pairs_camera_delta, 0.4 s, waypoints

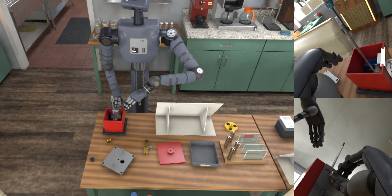R -222 71 1641, -4 65 -76, 5 -76 -65, 5, tips 16 38 124, 25 59 125, 8 57 125, -10 43 56, -22 41 51. L -98 45 1499, -28 76 58, 84 -11 54, 96, tips 15 12 123, 21 -106 124, 4 -106 125, -13 -107 122, -28 -104 102. Base. Camera 2000, 1 -76 -65

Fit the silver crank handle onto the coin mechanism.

R: position x=+0 y=+2 z=-2 rotation rx=+0.0 ry=-0.1 rz=+0.0 grip=-5 thumb thumb_x=+3 thumb_y=+32 thumb_z=-16 index index_x=-3 index_y=-15 index_z=-6 middle middle_x=-3 middle_y=-19 middle_z=-11 ring ring_x=+0 ring_y=+0 ring_z=+0 little little_x=+0 little_y=+0 little_z=+0 | L: position x=+0 y=+0 z=+0 | base forward=+0 left=+0 turn_left=+0.0
